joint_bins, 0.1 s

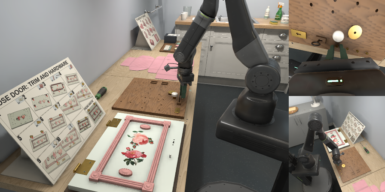R joints -7 36 117 0 26 -34, 397 -27 24, 0 0 -100, 65 -76 0, 18. Torso joints 501. Base. Camera -24 922 545, 51 -73 -46, -82 -57 0

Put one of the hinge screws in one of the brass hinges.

128 129 128 128 126 128 42 128 128 128 128
